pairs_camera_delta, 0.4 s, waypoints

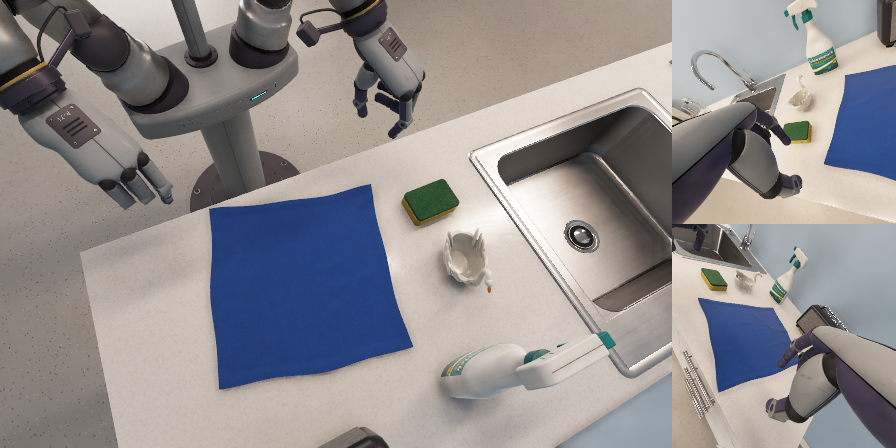R -269 -52 510, -7 41 91, 78 59 -21, 27, tips 17 17 137, 25 84 139, 6 37 99, -11 31 88. L 76 -177 616, -6 42 91, -84 -51 18, 25, tips 17 -17 137, 25 -81 139, 6 -36 99, -11 -30 89. Camera 647, 6 -41 -91

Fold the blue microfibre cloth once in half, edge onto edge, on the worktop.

R: position x=+18 y=-1 z=+46 rotation rx=+1.3 ry=-5.2 rz=-12.9 grip=-14 thumb thumb_x=+0 thumb_y=+11 thumb_z=-1 index index_x=-2 index_y=-18 index_z=-2 middle middle_x=+0 middle_y=-1 middle_z=-2 ring ring_x=+0 ring_y=+0 ring_z=-2 | L: position x=-12 y=+26 z=+21 rotation rx=+1.3 ry=-6.9 rz=-16.0 grip=-18 thumb thumb_x=+1 thumb_y=-15 thumb_z=-2 index index_x=-1 index_y=+19 index_z=-4 middle middle_x=+0 middle_y=+1 middle_z=-4 ring ring_x=+0 ring_y=+1 ring_z=-4
